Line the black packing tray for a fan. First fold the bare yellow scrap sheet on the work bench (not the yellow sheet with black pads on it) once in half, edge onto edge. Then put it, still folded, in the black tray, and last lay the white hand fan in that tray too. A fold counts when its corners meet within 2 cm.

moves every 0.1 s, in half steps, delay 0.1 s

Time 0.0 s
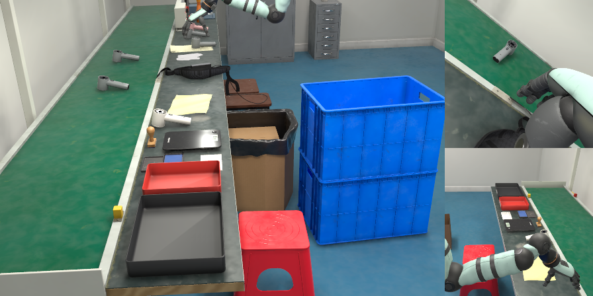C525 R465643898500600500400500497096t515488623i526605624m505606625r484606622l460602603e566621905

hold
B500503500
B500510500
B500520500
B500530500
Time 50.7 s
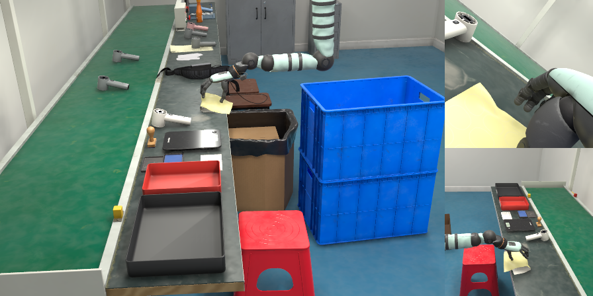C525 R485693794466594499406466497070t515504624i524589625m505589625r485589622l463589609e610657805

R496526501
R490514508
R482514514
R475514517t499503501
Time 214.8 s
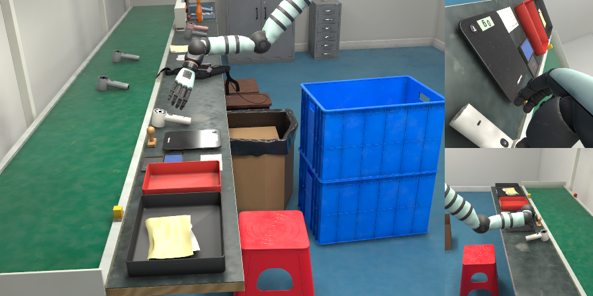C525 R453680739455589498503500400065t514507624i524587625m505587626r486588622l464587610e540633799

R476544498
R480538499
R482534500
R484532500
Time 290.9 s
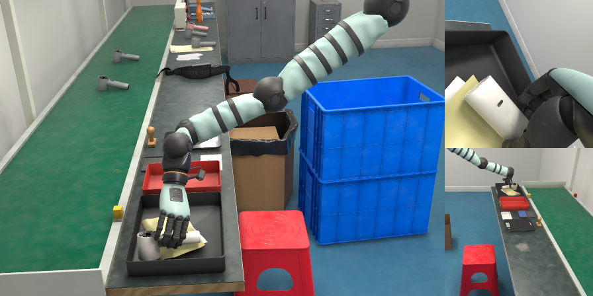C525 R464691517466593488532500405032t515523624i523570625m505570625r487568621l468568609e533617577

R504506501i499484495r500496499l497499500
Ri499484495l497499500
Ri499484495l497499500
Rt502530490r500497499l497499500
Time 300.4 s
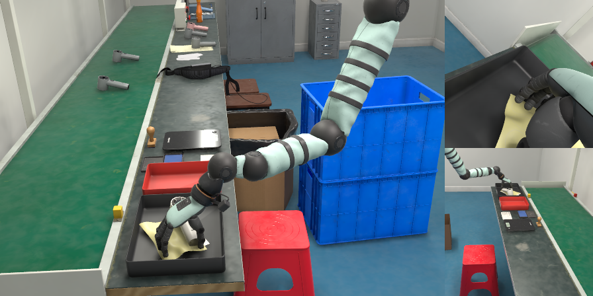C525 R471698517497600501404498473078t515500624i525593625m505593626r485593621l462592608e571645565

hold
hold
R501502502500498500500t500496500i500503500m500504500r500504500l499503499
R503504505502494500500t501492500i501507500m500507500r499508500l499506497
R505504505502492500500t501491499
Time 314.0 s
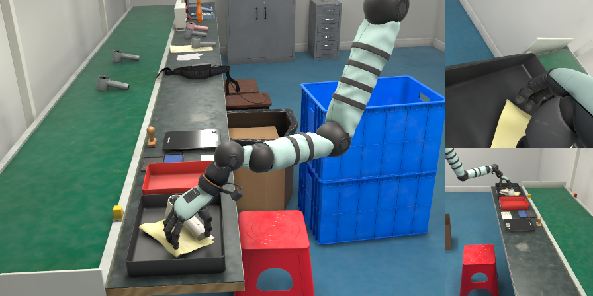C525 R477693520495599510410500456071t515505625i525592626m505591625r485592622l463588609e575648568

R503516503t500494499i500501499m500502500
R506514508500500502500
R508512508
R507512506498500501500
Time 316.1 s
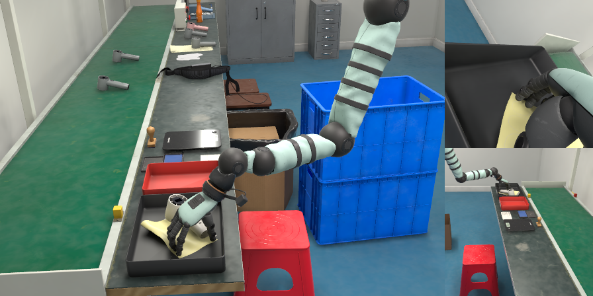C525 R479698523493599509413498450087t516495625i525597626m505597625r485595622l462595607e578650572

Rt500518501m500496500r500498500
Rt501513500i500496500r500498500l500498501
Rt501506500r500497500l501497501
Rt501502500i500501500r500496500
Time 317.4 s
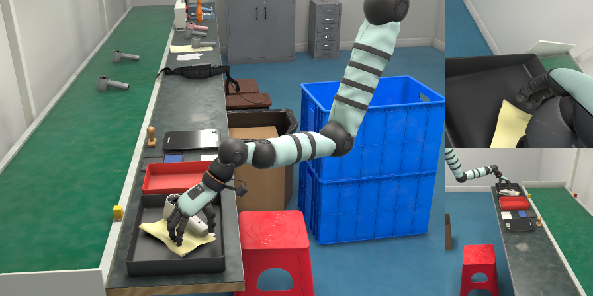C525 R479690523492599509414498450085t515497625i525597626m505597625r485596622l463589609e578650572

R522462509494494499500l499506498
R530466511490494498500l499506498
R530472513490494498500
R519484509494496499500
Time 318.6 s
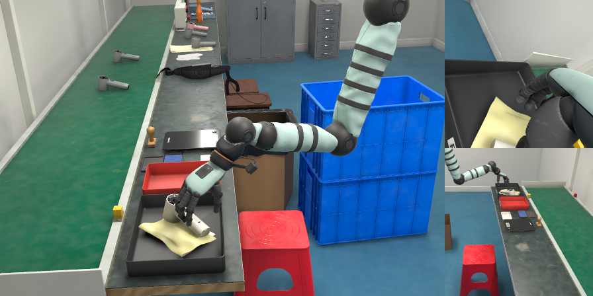C525 R484680530487599510421496439074t515502625i524591626m505591625r485590621l463587609e582652578

R485496538521484515500t500502500i500496500m500495500r500495500l501497500
R487498538521484515500t500502500i500496500m500496500
R485496536522486513500t500502500
R487496528518488510500i500498500
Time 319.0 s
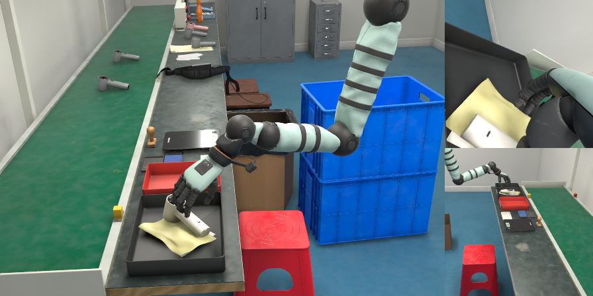C525 R480679539474594524429498429062t515507625i524585626m505584625r486584621l464584609e583653578

R489498520512492509500t500502500
R495500511t500503500i500497500m500498500
Rt500499500i500499500m500500499
Rt500501500i500499500m500500499
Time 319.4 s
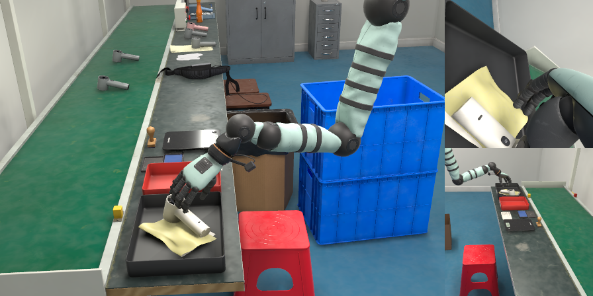C525 R478679542468590529433500426057t515510625i524582626m505582625r486584621l464584609e584653578

Ri500501500m500501500
R500502502
R495514505
R492526508
R491530510
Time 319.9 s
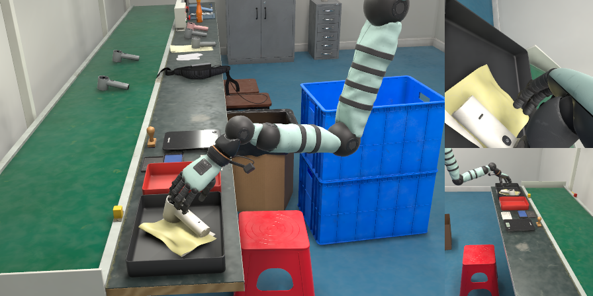C525 R477681543468590529433500426057t515511625i524583626m505583625r486584621l464584609e584653579

R489532510
R489532510500502500500
R489530512
R489528510
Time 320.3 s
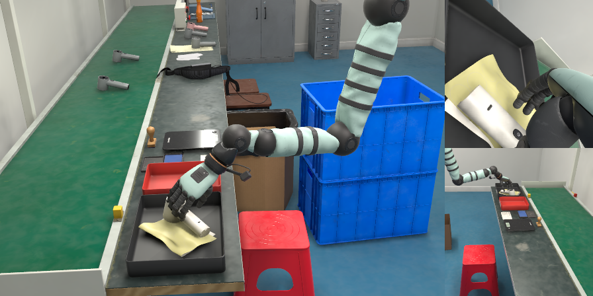C525 R475688545468590529432500426057t515511625i524583626m505583625r486584621l464584609e584653580

R491528510
R495516505
R498506501
hold
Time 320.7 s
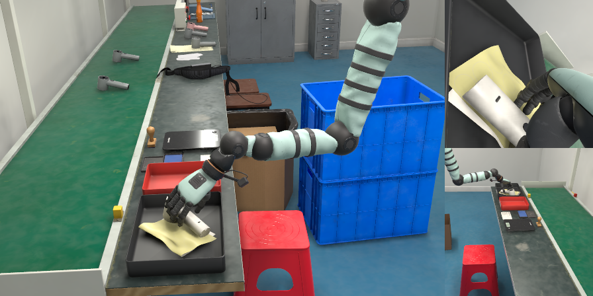C525 R473692547468590529432500426057t515511625i524583626m505583625r486584621l464584609e583653580

hold
Ri500499500m500498500r500498500l500499500
Rt500503499i500495500m500495500r500495500l501495500
hold
Rt500504500i500495500m500495500r500495500l501496500
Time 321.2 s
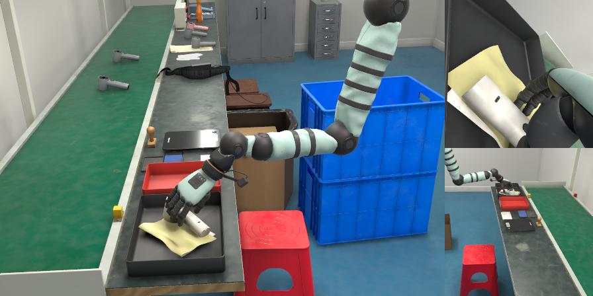C525 R473692547468590529432500426052t515512624i523580626m505580625r486580621l465581609e583653580

Rt500504500i500495500m500495500r500495500l501496500
Rt500504500i499495500m500495500r500495500l501496500
Rt500504500i499494500m500495500r500495500l501496500
Rt500504500i499494500m500495500r500495500l501496500
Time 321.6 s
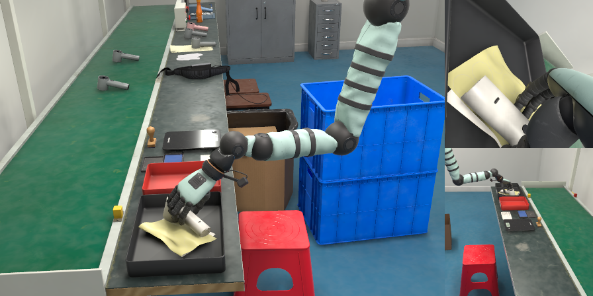C525 R473692547468590529432500426042t515517624i523574626m505574625r487574622l466576609e583653580

Rt500504500i499494500m500495500r500495500l501496500
Rt500504500i500499500m500495500r500495500l501496500
Rt500501500i500498499m500499500r500495500l501495500
Rt501512498i499492498m500498499r500495500l501493500
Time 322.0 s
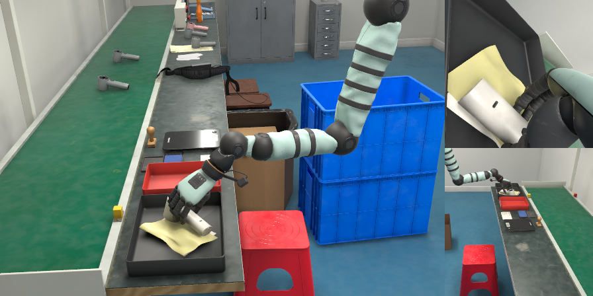C525 R473692547468590529432500426036t515519625i523570626m505569626r487568622l467571609e583653580

Rt502524494i499486497m500495498l500499500
R502500500500502500500t502533489i499483495m500493497r500496499l500499500
Rt502532490r500496499l500498500
Rt502532490i498481494m500492497l500498500
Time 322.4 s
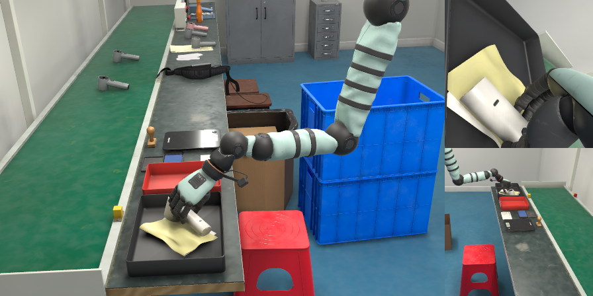C525 R473692547468590530432500427033t516521624i522569626m505568625r488566622l467569610e583653580

Rl500498500
Rm500492498l500498499
Rl500498499
R500498500
R500486500r500495498l499499500
R498474500
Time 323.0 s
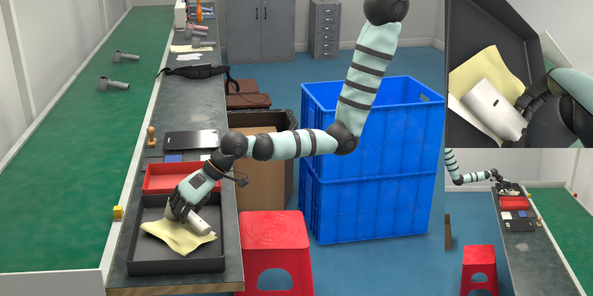C525 R473692547468590530432500427033t516521624i522569626m505568625r488566622l467568609e584653580

R496470501l499500500
R491472502500504500500
R485474505500514500500r500496499l499499500
R478478507500524500500l499499500
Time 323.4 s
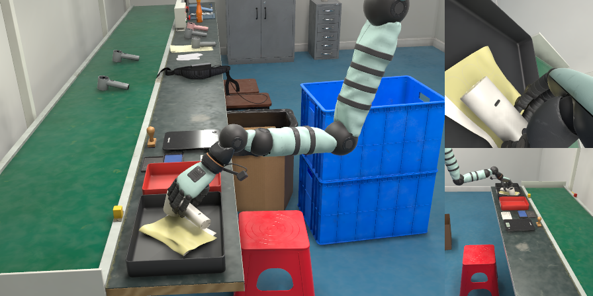C525 R473687547469590530431500428033t516521624i522569626m505568625r488565621l467569609e582653580

R475480511502530500500l499499500
R472480512502532500500l499499500
R471480510502534500500l499499500
R472480512502532500500l498500500
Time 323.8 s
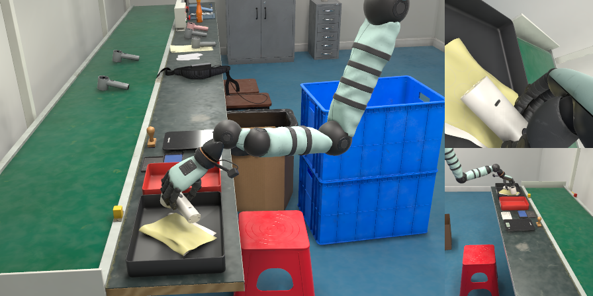C525 R468682550476590535417500444033t516521624i522569626m505568625r488566622l467568609e576649574

R477484509502526500500l498500500
R484488507502520500500l498499500
R491494502
R498498501
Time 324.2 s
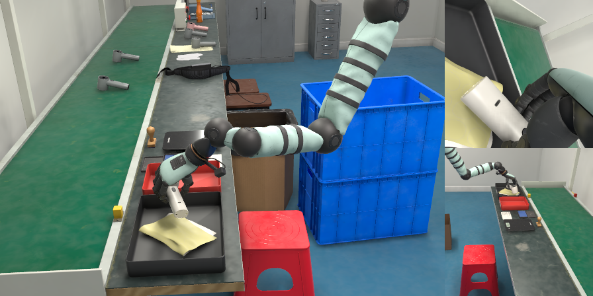C525 R463679552483590540408500462033t515521624i522569626m505568625r488566622l467569609e568644567

hold
hold
R497502485506508501500
R497506470512514503500
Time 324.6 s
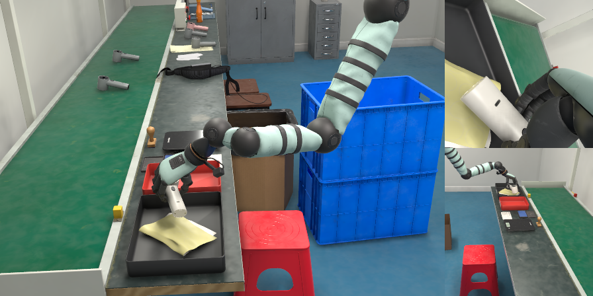C525 R463679552484590540407500462033t515521624i522569626m505568625r488566622l467569609e567644566

R494510455518520504500
R496512456519522505500
R497510462517518506500
R498508473513514505500
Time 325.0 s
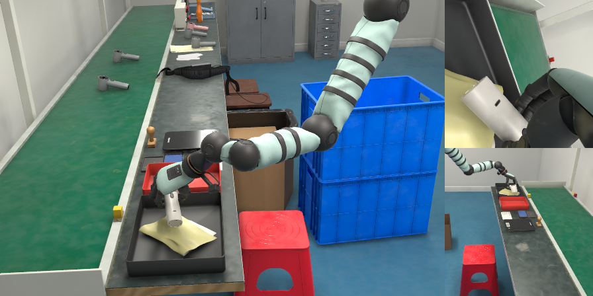C525 R462681545488584552403501476033t515521624i522569626m505568625r488566622l467569609e562637555

R501510488
R501512494
R501516502
R501516502
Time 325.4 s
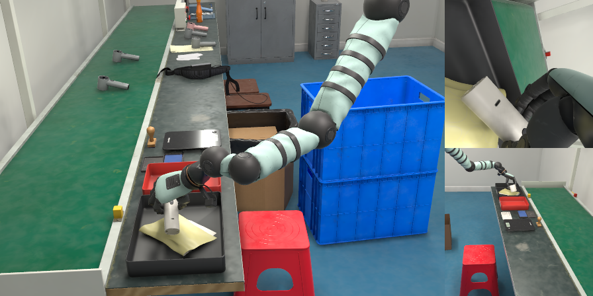C525 R462683542489581558402500482033t515521624i522569626m505568625r488566622l467569609e560633549

R502514500
R502516500
R502516500
R501514502
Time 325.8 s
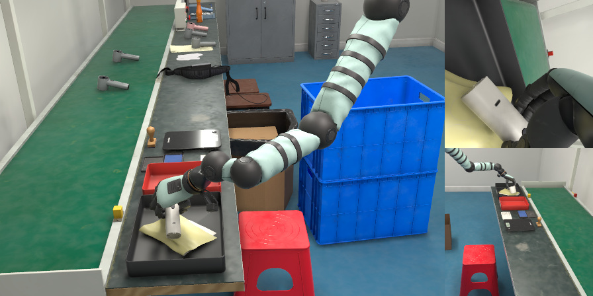C525 R463687542489581558402500482033t515521624i522569626m505568625r488566622l467569609e561633550

R500508502
Rt501532490i499482495l500499500
hold
hold
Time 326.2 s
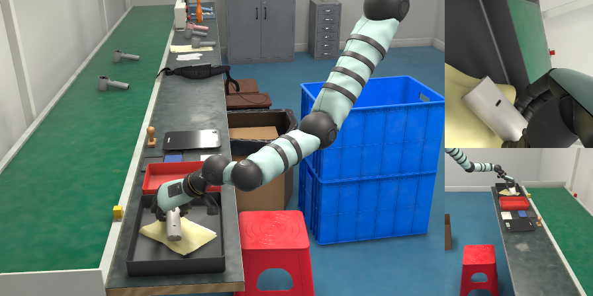C525 R463689542489581558402500482033t515521624i522569626m505568625r488566622l467568609e561634550

R501502502498500500500
R501506504492500498500
R500510508486500497500
R498510510484500496500
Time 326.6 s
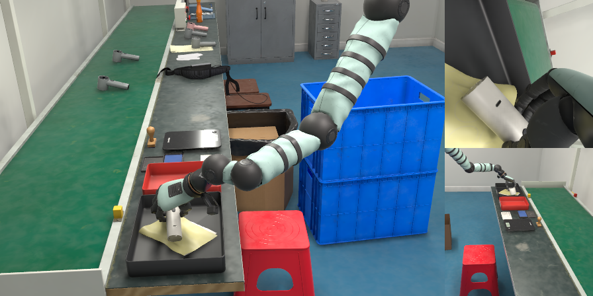C525 R463689543490583555402500482033t515521624i522569626m505568625r488566622l467569609e561635552

R498510510482500498500
R498508508482500498500
hold
hold
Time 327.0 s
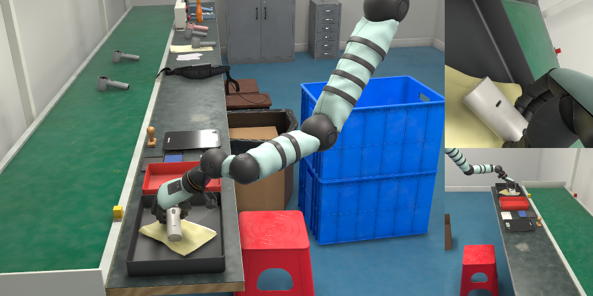C525 R463692544492589544402500482033t514521624i522569626m505568625r488566622l467569609e563639557

hold
R500502500
R500504500t502524494i499486497m500493498r500496499l500499500
R500502500498500500500t501508499i500495499m500498499r500499500
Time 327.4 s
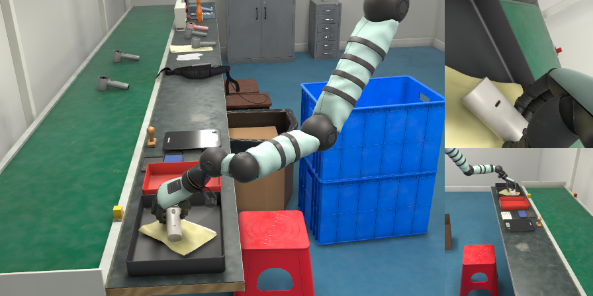C525 R462692544492590543402500482033t514521624i522569626m505568625r488566622l467569609e563639558

Rt500499500i500501500m500501500r500501500l500501500
R501502502
Ri500501500m500501500r500501500l500502500
Rt500500499i500501500m500501500r500501500
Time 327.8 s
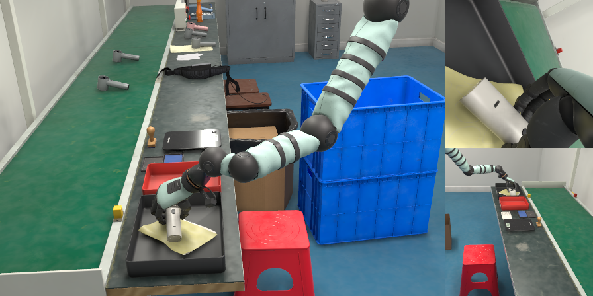C525 R462692544492590543402500482037t515518624i523570626m505570625r487567622l467569609e563639558

Rt500498500i500503500m500503500r500503500l499503500
Rt500495500i501507499m500507500r499510500l499506500
Rt500493500i501509499m500509500r499512500l498508500
Rt500496500l499507500
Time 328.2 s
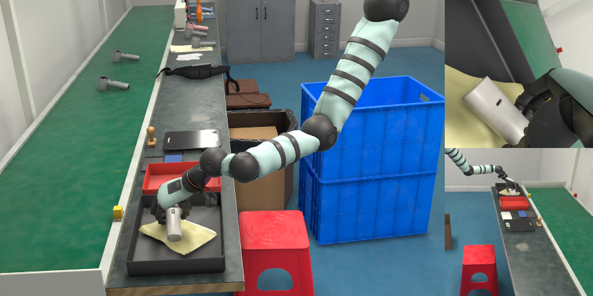C525 R463692544492590543402500482042t515516624i523574626m505574625r487572622l466573609e563639558

Rl499505500
Rt501501500
Rl500501500
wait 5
R502484492
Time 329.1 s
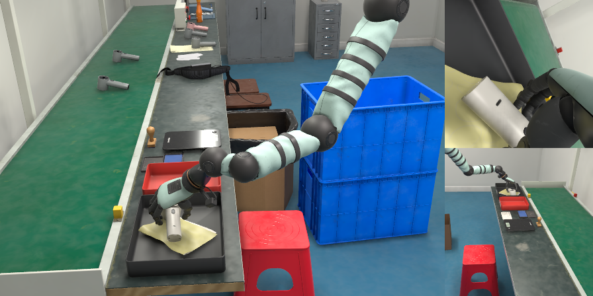C525 R463692544492590543402500482052t515513624i524581625m505580626r486580622l465581609e563639558

R502466484
R503460478
R505462481
R509466481501498496500
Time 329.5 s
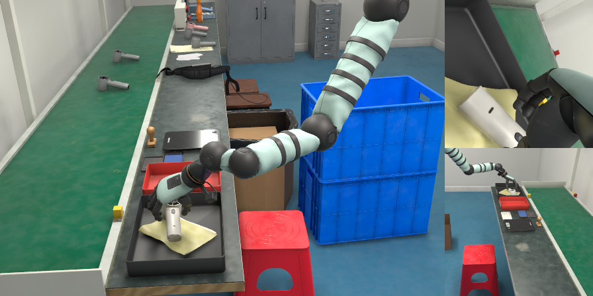C525 R463686541492590542402500482052t515513624i524581625m505580626r486580622l465581609e563638556

R511472480500494490500
R518478477500486482500
R524482477500480475500
R529486474499478471500
